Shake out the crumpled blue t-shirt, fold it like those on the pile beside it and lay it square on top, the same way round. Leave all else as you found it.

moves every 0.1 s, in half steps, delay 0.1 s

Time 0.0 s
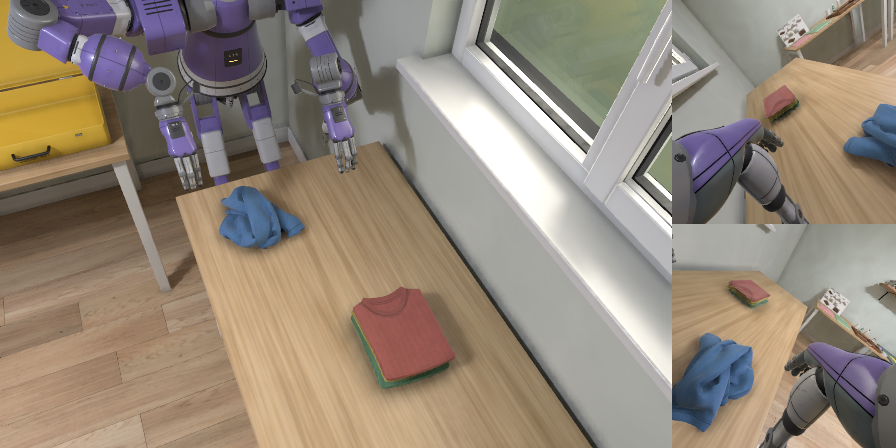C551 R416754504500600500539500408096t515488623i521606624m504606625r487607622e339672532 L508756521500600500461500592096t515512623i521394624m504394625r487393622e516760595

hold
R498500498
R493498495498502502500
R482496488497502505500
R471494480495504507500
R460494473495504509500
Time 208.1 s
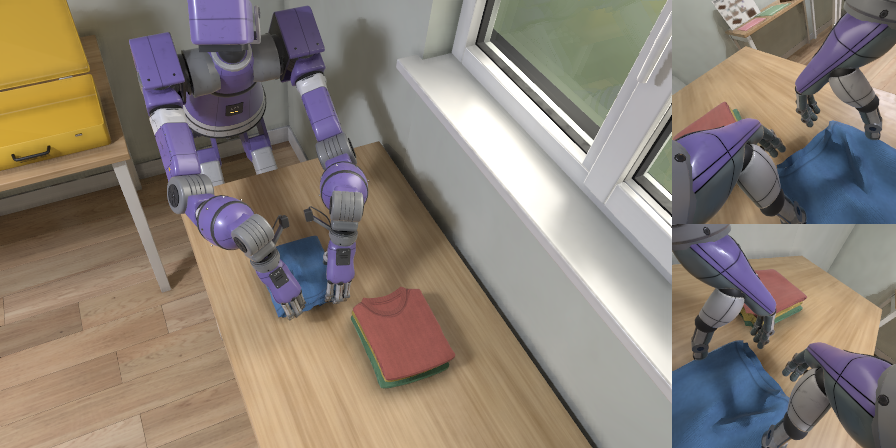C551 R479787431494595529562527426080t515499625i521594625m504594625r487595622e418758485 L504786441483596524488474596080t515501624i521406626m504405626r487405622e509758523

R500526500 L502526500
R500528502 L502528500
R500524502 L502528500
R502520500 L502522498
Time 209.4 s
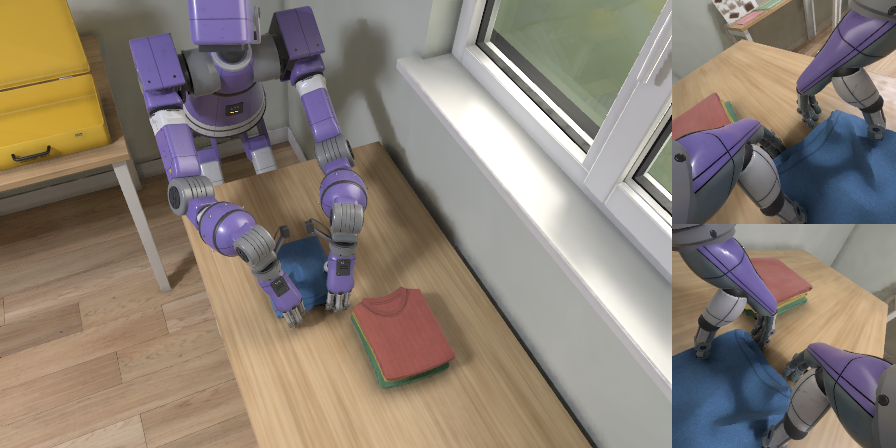C551 R479795431494595529562527426080t515499625i521594625m504594625r487595622e418762487 L505795441483595525488473596080t515501624i521406626m504406626r487405622e508760524

R500510500 L500512502
L500510502
L500508502m501499500
Rm500502500
Lm500498500
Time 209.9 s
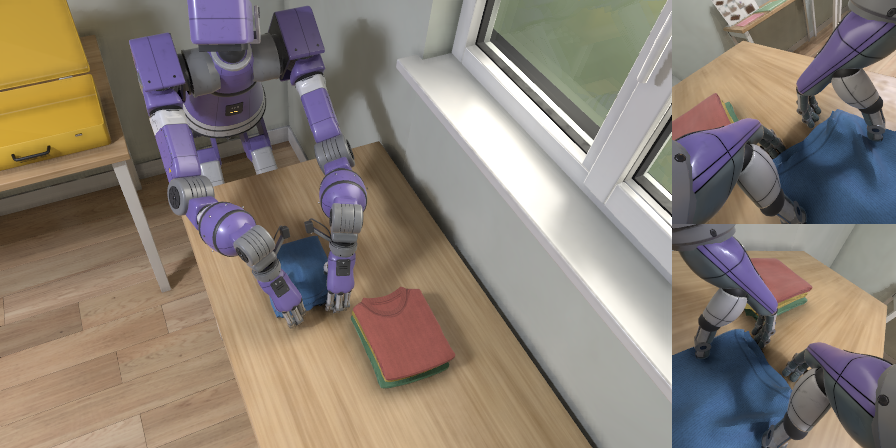C551 R479796431494596528562525426079t515499625i521594625m504593625r487595622e418762487 L505796441484596524488474596080t515501624i521406626m504407625r487405622e508761524

Rm500503501
hold
Rt500502500i500497500m500498501r500497500 Lt500497500i500501500m500503501r500502500
R497510505t500508500i500491500m500491501r500492500 L497510506500500502500t500492500i500507500m500509501r500508500
R495512511t500511500i500488500m500488500r500488500 L494512513t500488500i500510500m500513501r500511500
R492512515500500500500t500511500i500488500m500488500r500488500 L492512517500500500500t500488500i500510499m500512500r500511500
R490512517t500511500i500489500m500489500r500488500 L492512517498500498500t500489500i500510500m500512500r500512500
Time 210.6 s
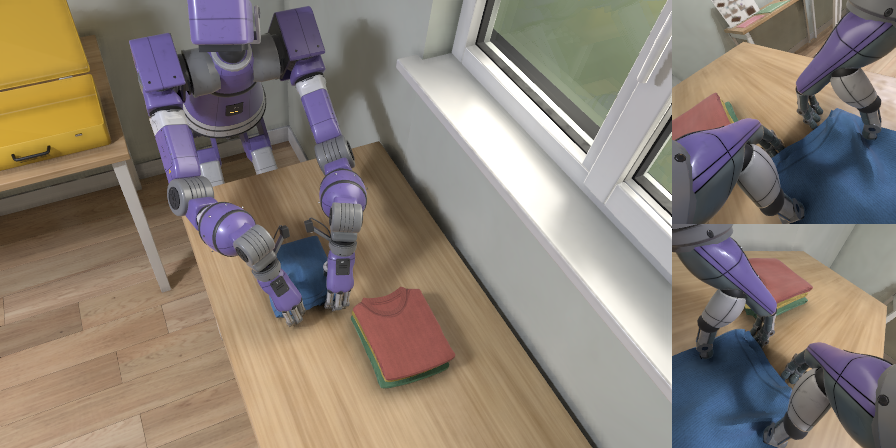C551 R479796432494596528562525426065t515506625i521586625m504586625r487587622e417763488 L505796442483596523488475596065t515493624i521412626m504414625r487412622e509763526

R490510516498500500500t500510500i500495500m500496501r500495500 L494510517498500498500t500491500i500510500m500505500r500505500
R494508515498500500500t500503500i500495500m500496501r500495500e478516505 L494510515498500500500t500498500i500505500m500504500r500505500e510516517
R496508513498500500500t500503500e478510501 L494508513500500500500t500498500i500504500r500503500e514510516
R495508511500500500500t500502499m500499500r500495500e482508500 L495508511500500500500t500498499r500507500e512506511
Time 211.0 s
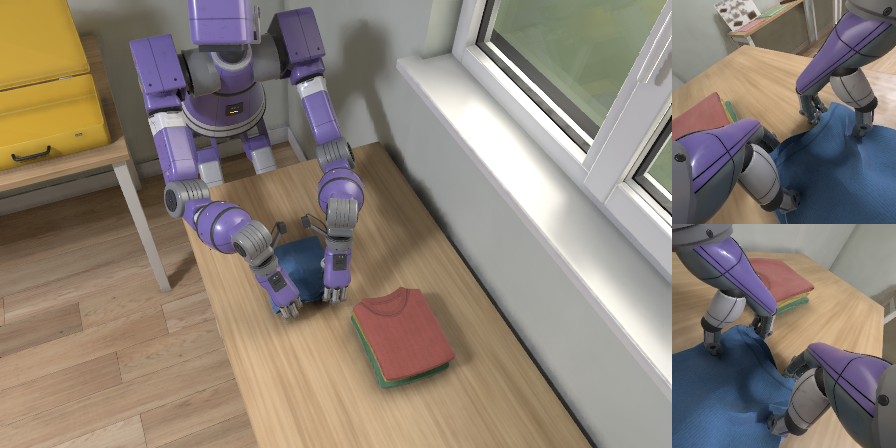C551 R478797435495597525563522425044t515517625i521576625m504576625r487577622e413767490 L503797445484597520488478597044t515483624i521424626m504424625r487422622e510767530

R497508506t501511498i500494499m500497500r500494500e490504501 Lt501489498i500507499m500503500r500507500e507504507
Rt501518496i500489498m500495499 Lt502482497i500511498m500505500r500506500
Rt501514498i500492499r500496500 Lt501486498m500505500r500504500
Rt500505499m500497500r500496500 L500506502t500494499i500504499m500504500r500504500
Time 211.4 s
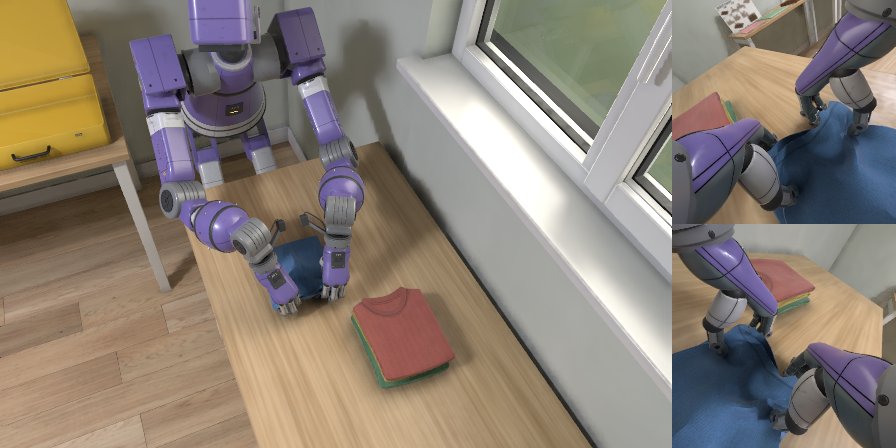C551 R477798436495597524563522425029t516526623i521569625m504572624r487570622e411768489 L503798446485597519488479597029t516474623i521431625m504428624r487430622e511768531

Rt500499501m500498501r500495500 Lt499501500i500501500m500503500r500505500
Rt500497501 Lt499503501i500500501m500502501r500505500
Rt500496501i500500501r500497500 Lt499504501i500499501m500500501
Rr500498500 Lm500500501
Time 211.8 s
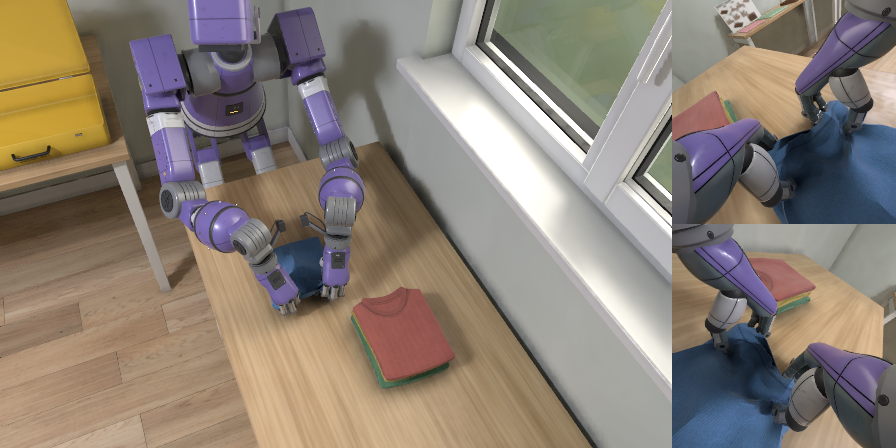C551 R477798436495597525563522425022t516530623i521566624m504568624r487565622e411768489 L503798446485597520488479597020t516469622i521435624m504433624r487435622e511768531

Rt499497501m500500501 Lt499503501r500502500
Rr500499500
Rr500499500 Lt500502501
Rm500500501
Rr500499500 Lr500501500
hold
R498504502t500502500i500498499m500499500r500499500 Lt500498500i500501500m500500501
R497504505t500509498i500494498m500497499 L499504504t500491498i500505499m500502500
R497506505t501516496i499490498m500495499e485500496 L497506506t501484496i500509498m500505499
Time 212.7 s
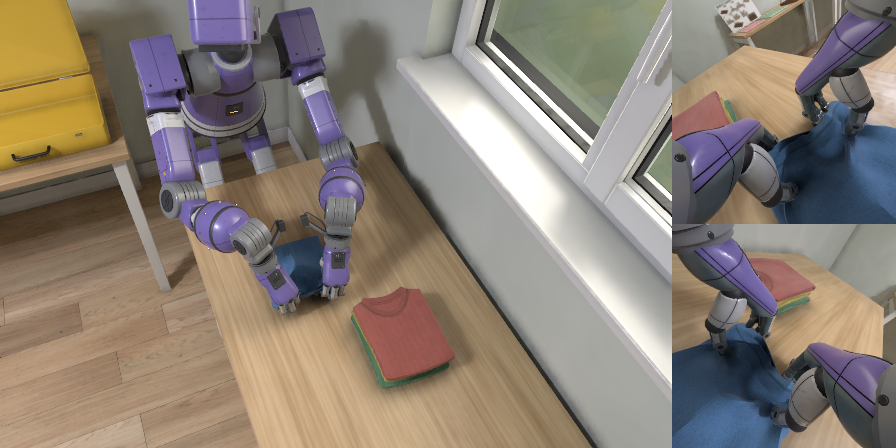C551 R477798437495597525563522425024t515527624i521566625m504566625r488562622e411768489 L503798446485597520488479597024t516473624i521434625m504434624r487438622e511768531

R497506506t502518495i499490498m500495499e481500495 L497506508t501481494i500511497m500506498r500502500
R497504506t501515495i500491497m500496499r500499500e486500498 L497506508i500509498m500505499e511502509
R497504506t501513496i500491497m500496499r500497500e490504501 L497506506t501488496i499508498m500504499r500503500e517498508
R497506505m500496499e492506503 L499506506t501488496i499508498r500503500e513500506
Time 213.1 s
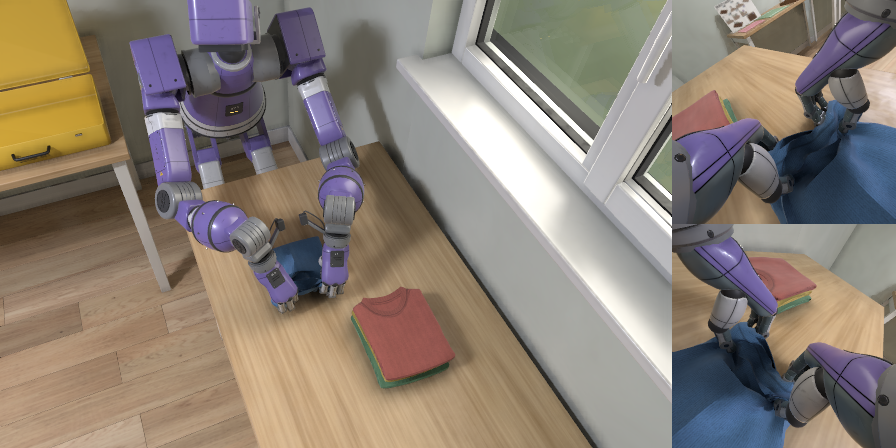C551 R477798438495597525563522425008t516537622i521560624m504562624r488561622e408768489 L502798447485597520488479597008t516463622i521440624m504439623r487439622e512769532

Li499509497m500504499
Rt501512496i499490497m500496499r500498500 Lt501487495m500504499r500503499
Li500510497m500504499
Rt501512496m500495499r500498500 Lm500504499
Rt501513495i500489497 Lt501487495m500504499r500502500
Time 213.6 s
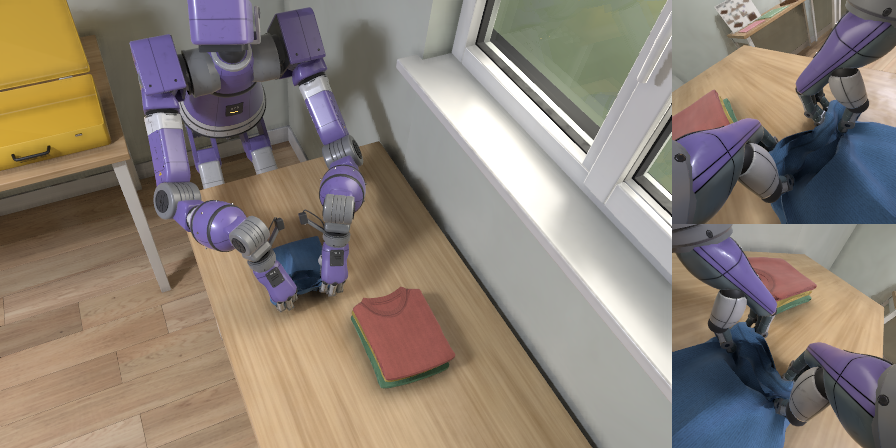C551 R476798438496597525563522425007t516538622i520560624m504560624r488557622e408769489 L502798448485597519488479597007t516462622i521440624m504441624r487442622e514769533

Lt501486495r500503500
Rr500499500 Li499511497m500504499
Rt501514495i499488496m500495498
Rr500499500 Lt501485495m500505499
Li500511496r501503499
Ri500488496m501495499r500499500 Li500512496m500505498
R498504502 L500504502t501484494
R498496502498500500500t501515495 L498496502500500498500m500505498r500503500
R498488502496502499500m500494498r500499500e485494492 L499488504498500498500t501483494
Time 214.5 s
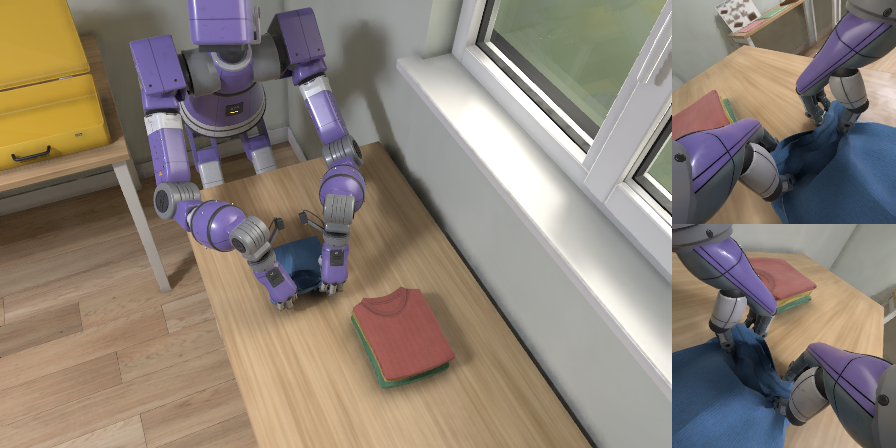C551 R476798438495597525563522425006t516538622i521559625m504559625r488555622e408769489 L502798448484597520488478597006t517463623i521441625m504442624r487444622e514769533

R498478502i499488496e480488487 L499480504496500499500e517492506
R498472502495500497500t500512496i499490497m500495499r500499500e486488490 L498472502496500499500t500487496i499510497m501504499e525486505
R500468502494498497500t500506498i500493498m500497499r500499500 L498466502494500497500t499493498i500507498m501502500
R498466502494500497500t500505498 L499464504494500497500t499494498r500502499
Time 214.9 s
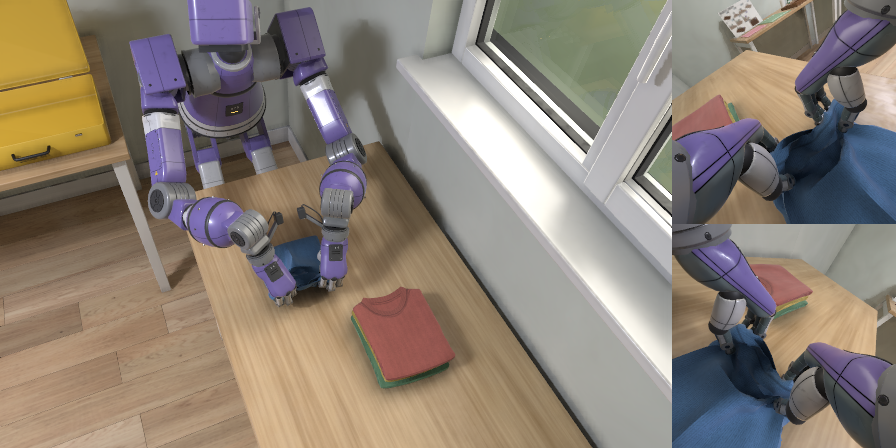C551 R476794439497598522563519424006t516538623i521559625m504558625r488554622e405767487 L501794449486598517487481597006t517463623i521441625m504443624r487446622e517767534

R498462502495500497500r500499500 L499464504495500497500
R498464502496500499500 L499464504496500499500m500503499
R498466502494500499500t500507498 L500466502494500499500
R498470502 L500470502
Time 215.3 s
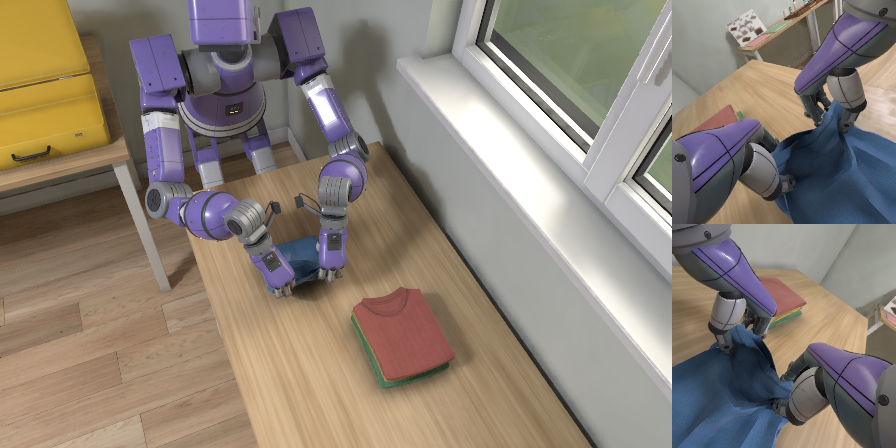C551 R476786439499598518563514424007t516536623i521559625m504558625r487553622e404766486 L501786449488598513487486598007t516464623i521442625m504443625r487447622e519766534

R498476502498500498500 L498476502498500498500
R498482500498500498500 L496482503498500498500
R498492500498500498500 L498492502
hold
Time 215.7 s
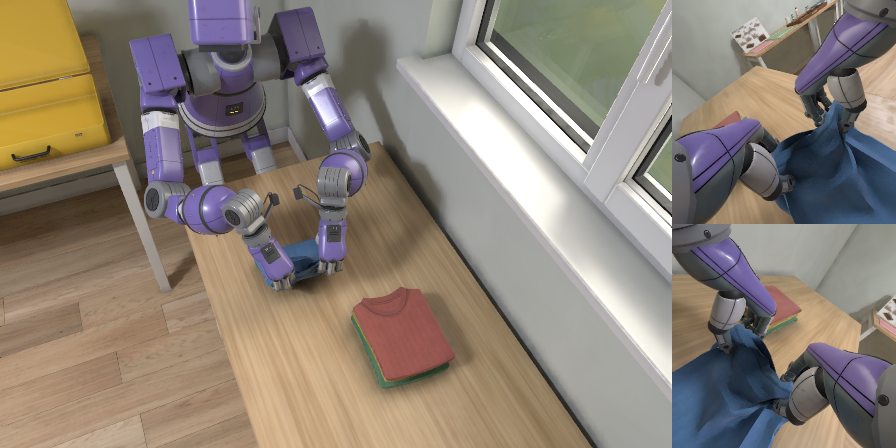C551 R476781440500599515563511423007t516536623i521559625m504558625r488553622e403764485 L501781450489599510487489598007t516464623i521442625m504443625r487447622e519765533

hold
hold
R498492502498500500500 L499492504496500499500
R495482507496500499500t500508498 L497482508494500497500t500491498i499507498
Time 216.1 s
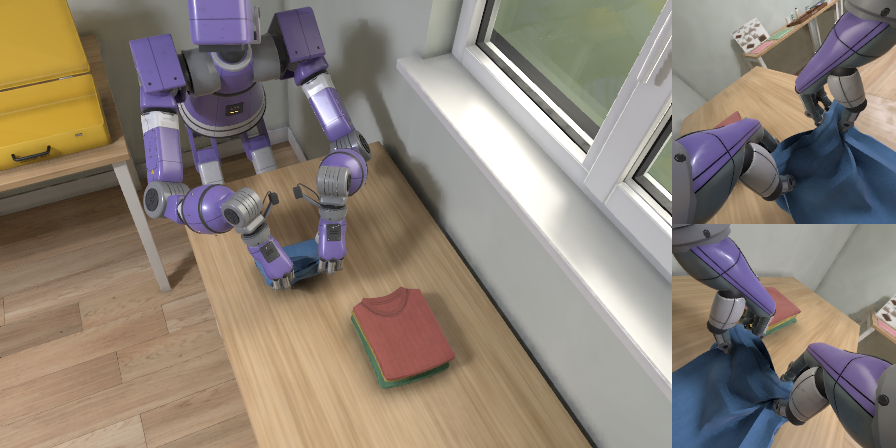C551 R476780440500599514563511423007t516536623i521559625m504558625r488553622e403765485 L501780450489599509487489599007t516464623i521442625m504443625r487447622e519765533

R495474511494500497500i499493498 L497476510494500497500
R496472513492500497500 L496470513494502497500
R495466511492500497500 L496466513492500497500t500491497i500508498m500503499r501502500
R495462511491500495500 L498464512491500495500t500490497
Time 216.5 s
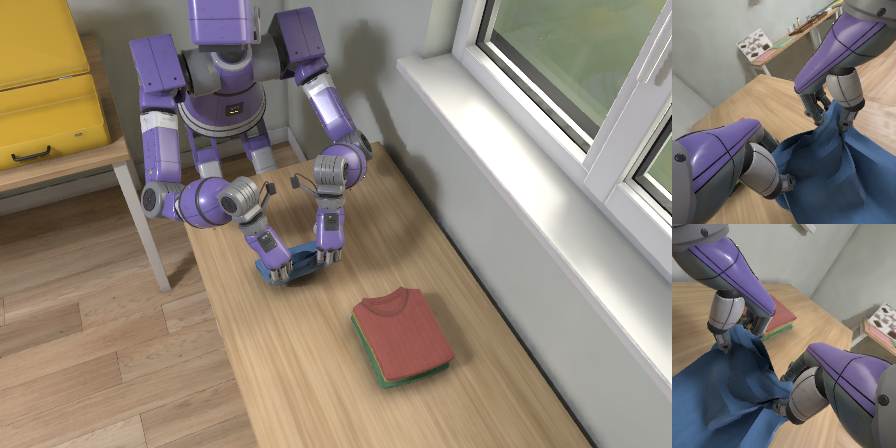C551 R475775442502600509563505423007t516536624i521558625m504558625r488553622e402765485 L500774452492600504487495599006t516464624i521442626m504443625r487447622e521765534

R495460511489500495500m500497499 L498462512491500495500m500504499
R495460509489500495500 L495458511489500495500i499509497
R497458506489500495500 L497456506489500495500r500502499
R499454504489500495500 L499454504489500495500m500504498
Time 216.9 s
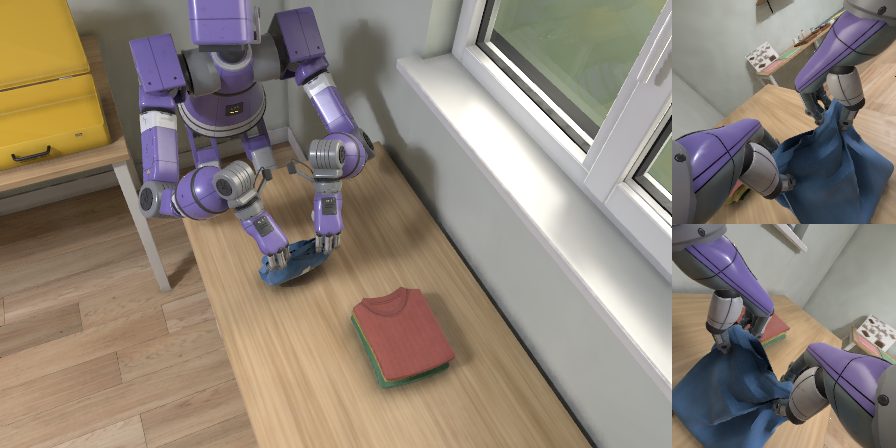C551 R474766443506600501563497423007t516536624i521558625m504558625r488553622e400764484 L499766454495600496487504599006t517464624i521442626m504444626r488448622e522764535

R498452502487500494500 L501454504487500494500
R498454500485500494500 L500456502485500494500
R500456498485500494500 L500456498485500494500
R501458496485500494500 L501458496485500492500
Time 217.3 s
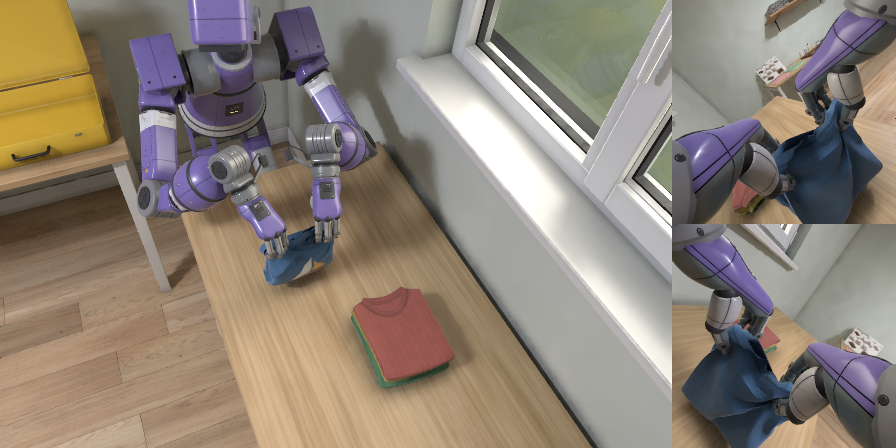C551 R474756443510599490563486423007t516536624i521558625m504558625r488553622e400761483 L499756454499599485487515598006t517464624i521442626m504444625r488448622e523762534

R503460494485500494500 L505462495485500492500
R503462492487500494500 L505462495487500494500
R503468490489500493500t500508498 L505466493489500495500
R503470490489500495500 L503468492489500495500
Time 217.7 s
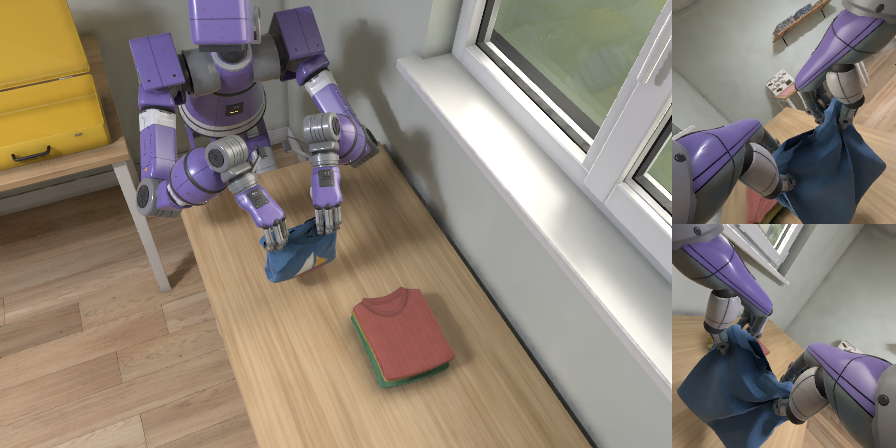C551 R475747442515597480562475425007t516537624i521558625m504558625r488553622e400759481 L500747453505597475488525596006t517464624i521442626m504444625r488448622e524760533

R503474492490500497500r500499500 L503474494489500495500
R503478494492500497500t500509497i500492498 L503480494492500497500
L503490495
R500496498
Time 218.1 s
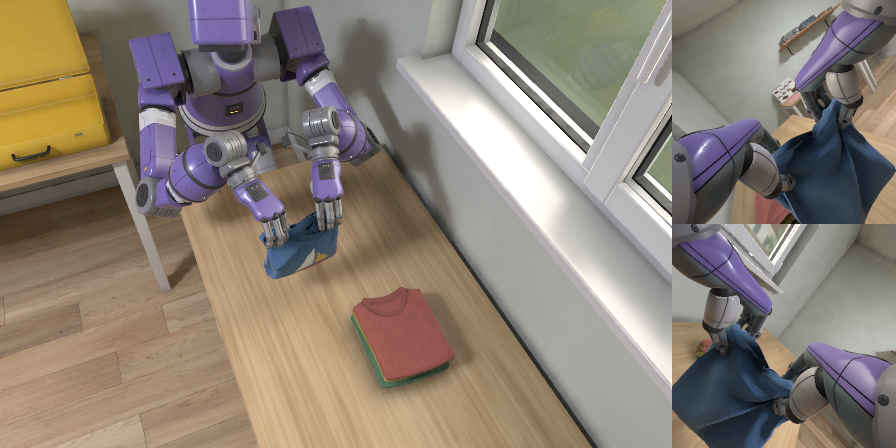C551 R475742440517595474561469427006t516537624i521559626m504558625r487552622e401757480 L501742451507595469489532594006t517463624i521442626m504444625r488448622e525758532

Rm500496499
Rr500499500
hold
hold
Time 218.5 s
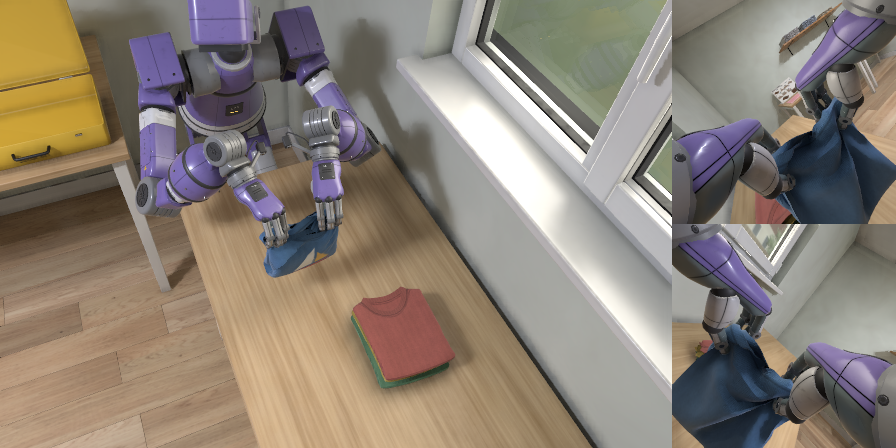C551 R475742439517595474561469427006t516537624i522558626m503558626r487552622e401757480 L501742451507595469489532594006t517463624i521442626m504444625r488448622e525758532

Rm501496498
hold
R500500500
hold
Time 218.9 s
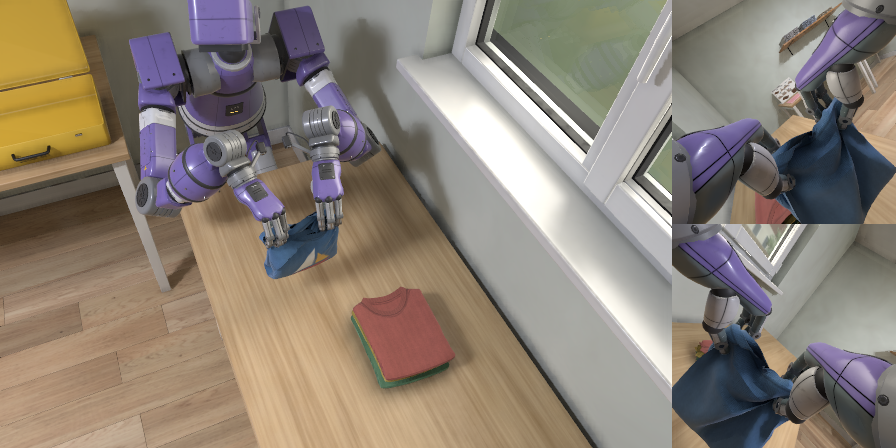C551 R475742439517595474561469427006t516537624i522558626m504558625r487551622e401757480 L501742451507595469489532594006t517463624i521442626m504444625r488448622e525758532

hold
R505500491496498499500 L505498493496500499500
R508500485492498497500 L508498485494500497500
R511502478491500495500 L513500478491500495500
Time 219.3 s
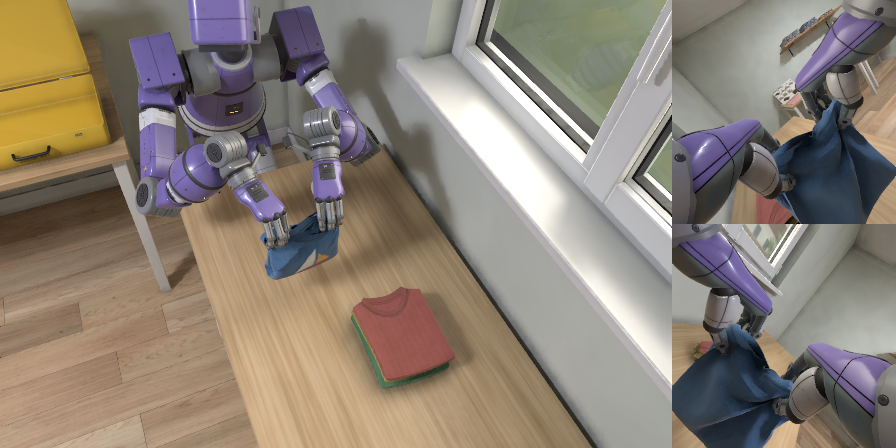C551 R476742438518594472561467429006t516537624i522558626m504558625r487551622e401757480 L502741450508594467489534593006t517463624i521442626m504444625r488448622e525758532

R515500474489500493500 L515500476487500494500
R516500470487500494500 L516502472485500494500t500488496
R518502469485500494500t500512496i499490496m500495498 L518502467485500494500t500486495i499511496m500505498e507504507
R519502465483500492500t500514495i499489496 L519500463485500492500t500489496i499510496m500504498
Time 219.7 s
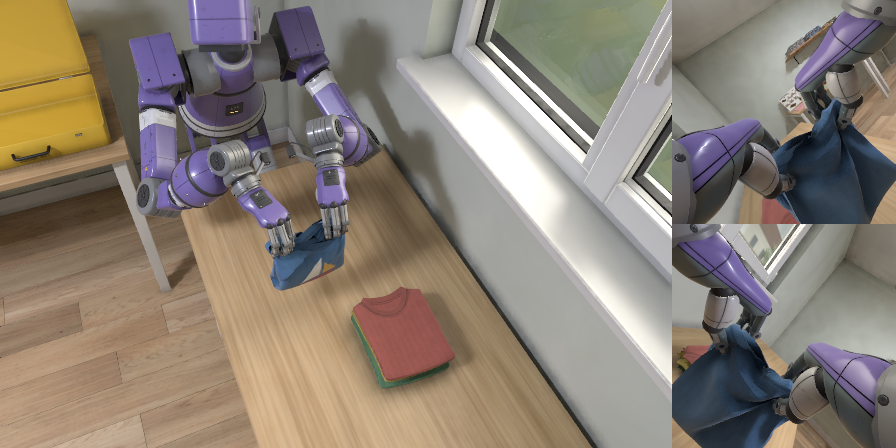C551 R479741432522591464560458432006t517537624i522558626m504558625r487551622e401758481 L505742443511590459491542590005t517463624i521442626m504444625r488448622e525759533

R521500463483500492500t500516494i499488495m500494497 L521498463483500492500t500486495i499511496m500505498
R521500461483500492500t501519493i499486495m500493497 L521500463483500492500t500484494i499513495
R521502461483500492500t501521492i499485494m500492497e500504502 L523502461481500493500t501482493i499514495m501506497
R521502461483500492500e502502502 L521500461481500493500t501480492i499515494m501507496
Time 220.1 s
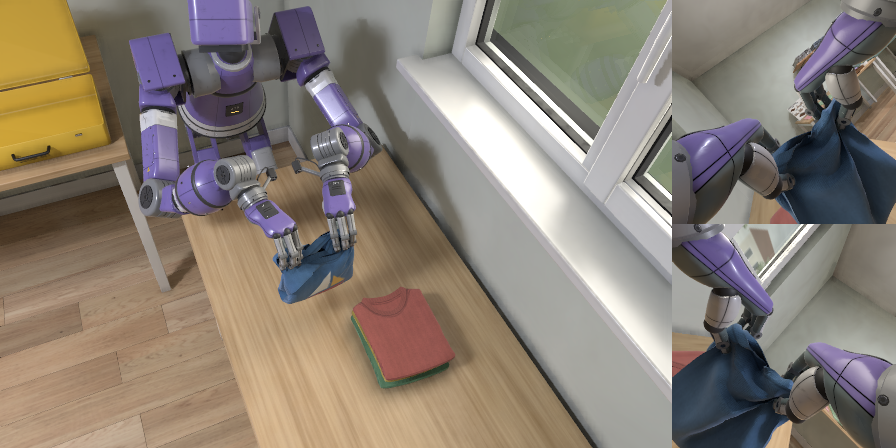C551 R484742423527584453557447438005t517538623i522559626m504558626r487551622e402759482 L510741435516584448493553584005t516462624i521442626m503444626r488448622e526760534

R521500461483500492500t501521491i498483493m501491496 L521502461483500492500t501478491i499517493
R519500465483500492500r500499500 L519502465483500494500
R518500467483502492500 L518502467485500494500
R518502469485500492500 L518500469485500494500
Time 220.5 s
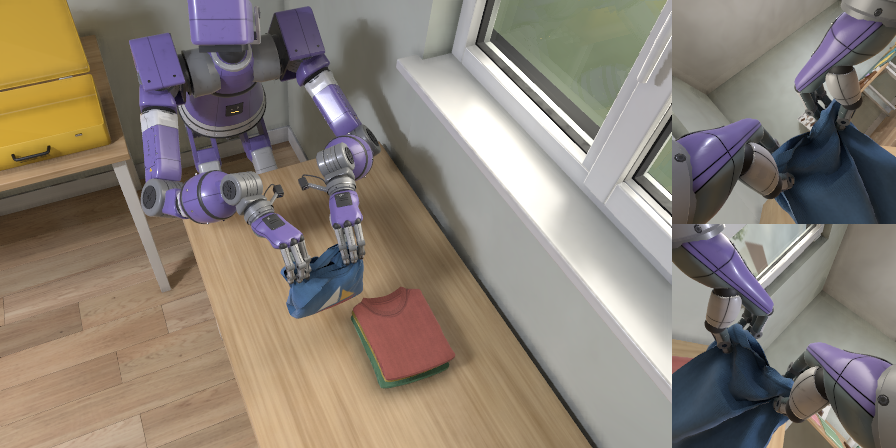C551 R489741415531576443554437445005t517539623i521559626m504558626r487551622e403760482 L514741426520576438496564577004t516461623i520441626m504444625r488448622e525761534

R514502472487500494500 L516500472487500494500
R511500476489500495500 L513502476489500495500
R510500483491500495500t500514495i499487495m500493497 L510500483492500497500
R505500491t499508498i499490497m500495498 L505500491494500499500t501482493i500515494m501507497
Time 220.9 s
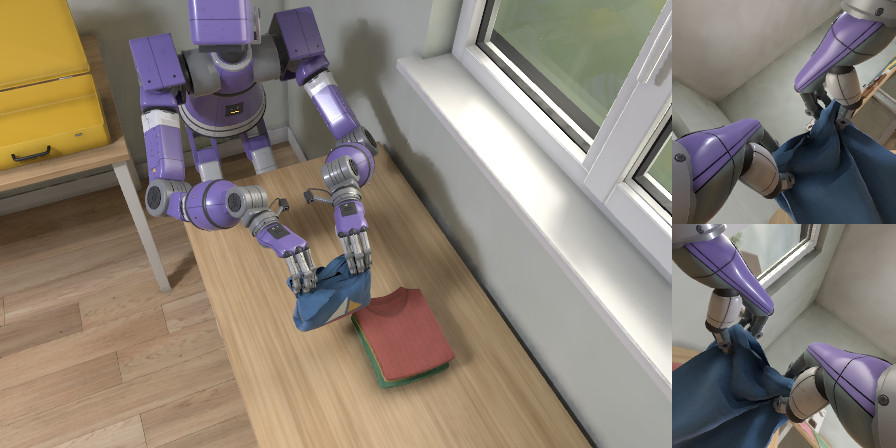C551 R492741409534570436552430451005t517539623i521559626m504558626r487551622e406761483 L518741420523569432499570571004t516461623i520441626m504444625r488448622e524761533

L502500498t500489496i501511496m500505498
Ri500490497 Lt500492498i501510497m500504499
Rt500510497i500490497m501495498 Lm500504498
Rr500499500 Lr500502500
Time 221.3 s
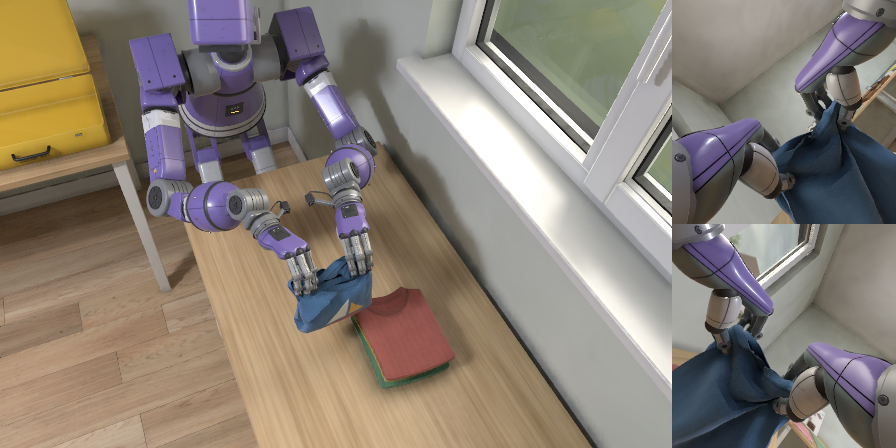C551 R493741408534568436551429452006t516537624i521558626m504557626r487550622e406761483 L518741419523568430499572570005t517463624i521441626m504444626r488448622e523762533

Lt499490497i499510497m501505498
hold
hold
Rm500495498 Lt500489497
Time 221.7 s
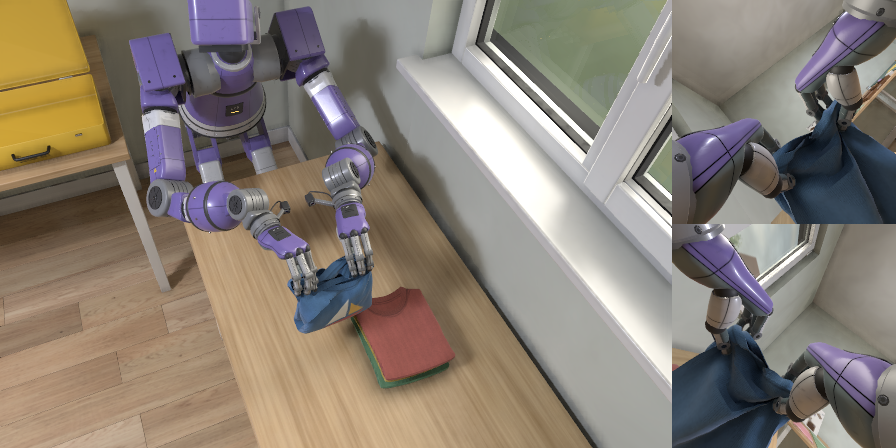C551 R493741408534568436551429452006t516537624i521558626m504557626r487550622e406761483 L518741419523568430499572570005t517463624i521442626m504444626r487449622e523762533

Lr500502499 B501503500
B504510500
Li500510496 B507519500
B510525500
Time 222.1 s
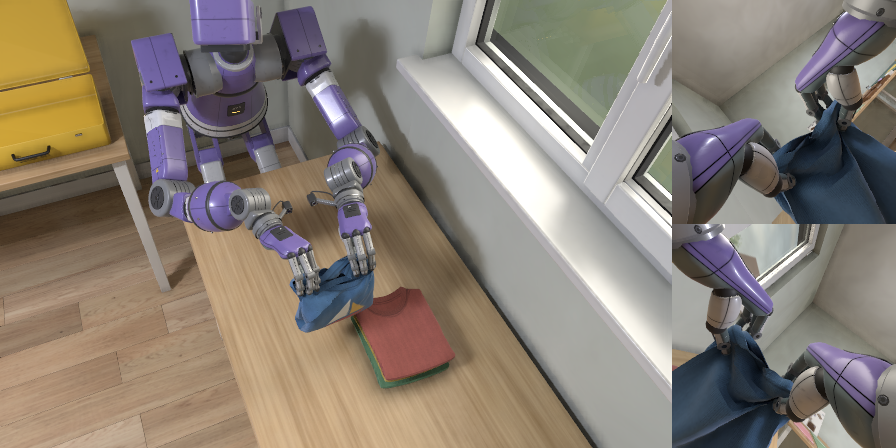C551 R495741408534568436551429452006t516537624i521558626m504557626r487550622e408761483 L520741419523568430500572570005t517463625i521442626m505444626r487450622e525762533

Lt499488496m500505498 B510526500
Li499510497 B509523500
B506516500
B504507500
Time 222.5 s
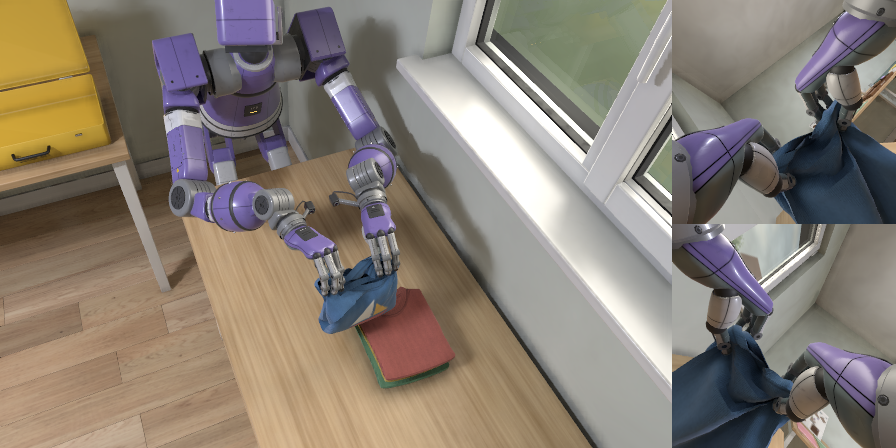C551 R507741408534568436551429452006t516537624i521558626m504557626r487550622e420761484 L533741419523568430499572570005t517463625i522442626m504444626r487450622e537762534

L496498499500500498500 B509504502
B521506506
B534510509
B539512510
